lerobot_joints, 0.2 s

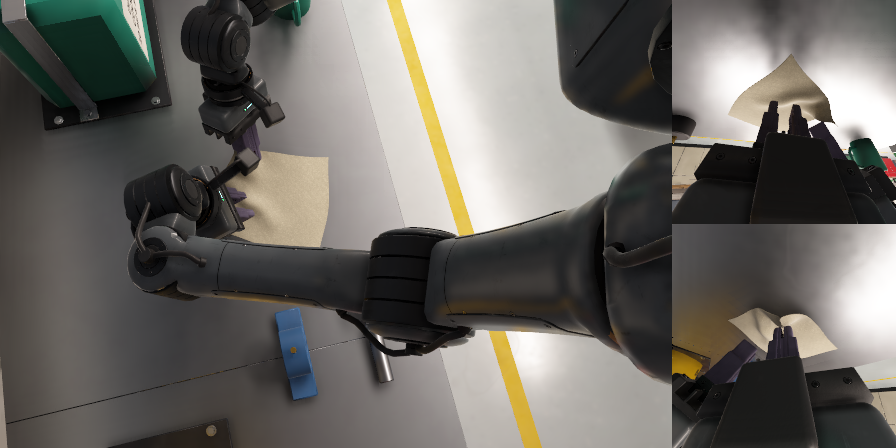R joints 4 -2 -8 69 -59 -67 95, 362 -43 51, -11 35 -93, -52 -81 -25, 2. L joints 13 -5 -5 56 -65 -75 97, 370 43 52, -26 -27 -93, 47 -87 13, 19. Torso joints 735. Base. Camera 228 302 875, -1 -28 -96, -100 -4 2
{"right_j1.pos": 4.2, "right_j2.pos": -2.1, "right_j3.pos": -8.0, "right_j4.pos": 69.5, "right_j5.pos": -59.2, "right_j6.pos": -66.7, "right_j7.pos": 95.3, "right_grip.pos": 2, "left_j1.pos": 13.2, "left_j2.pos": -5.5, "left_j3.pos": -5.1, "left_j4.pos": 56.5, "left_j5.pos": -65.4, "left_j6.pos": -75.2, "left_j7.pos": 96.5, "left_grip.pos": 20, "t1.pos": 734.6, "forward.pos": 0.0, "left.pos": 0.0, "turn_left.pos": 0.0}

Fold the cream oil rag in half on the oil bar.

{"right_j1.pos": 0.9, "right_j2.pos": 0.9, "right_j3.pos": -11.2, "right_j4.pos": 74.2, "right_j5.pos": -54.7, "right_j6.pos": -60.5, "right_j7.pos": 91.4, "right_grip.pos": 6, "left_j1.pos": 17.7, "left_j2.pos": -5.7, "left_j3.pos": -7.0, "left_j4.pos": 50.0, "left_j5.pos": -65.2, "left_j6.pos": -76.1, "left_j7.pos": 92.7, "left_grip.pos": 41, "t1.pos": 734.6, "forward.pos": -0.1, "left.pos": 0.2, "turn_left.pos": 0.0}
